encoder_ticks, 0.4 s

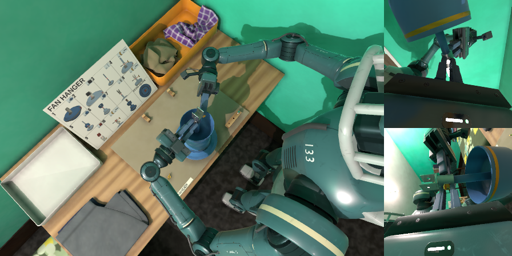R joints 55 26 -66 79 143 -72 -6, 414 38 326, -46 88 -9, 17 -1 -99, 12. L joints 18 29 -15 97 120 -79 76, 418 95 326, -9 -100 0, 86 -8 51, 9. Torso joints 505. Base. Camera 280 296 1059, 17 -25 -95, -82 -58 0
2676,2346,1298,2946,3675,1232,1977,12,2258,2382,1878,3148,3415,1150,2913,9,505,0,0,2048

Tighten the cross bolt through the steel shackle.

2676,2345,1298,2944,3677,1229,1975,0,2243,2311,1950,3147,3348,1086,2365,0,505,0,0,2048
